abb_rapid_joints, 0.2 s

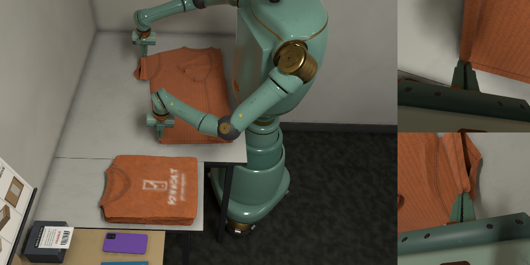R joints 37 56 -38 81 90 -99 -34, 467 -458 81, 6 -2 -100, 97 -22 6, 2. L joints 49 10 -60 74 71 -106 -18, 498 53 44, 10 -2 -99, -97 21 -11, 4. Torso joints 395. Base. Camera 635 1085 1255, -19 -63 -76, -96 27 2
T_ROB_R: MoveAbsJ [36.6,55.9,-37.8,81.5,90.1,-98.7,-34.2], vmax, fine, tool0;
T_ROB_R: g_MoveTo 1.8;
T_ROB_L: MoveAbsJ [49.0,9.6,-60.0,73.5,71.3,-105.7,-18.3], vmax, fine, tool0;
T_ROB_L: g_MoveTo 3.6;
Set_torso [395.3];
Set_base [0.0,0.0,0.0];

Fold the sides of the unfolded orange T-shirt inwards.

T_ROB_R: MoveAbsJ [34.6,59.5,-37.1,87.2,91.9,-98.6,-31.5], vmax, fine, tool0;
T_ROB_R: g_MoveTo 0.0;
T_ROB_L: MoveAbsJ [48.2,10.7,-60.3,76.6,70.2,-105.8,-16.8], vmax, fine, tool0;
T_ROB_L: g_MoveTo 0.0;
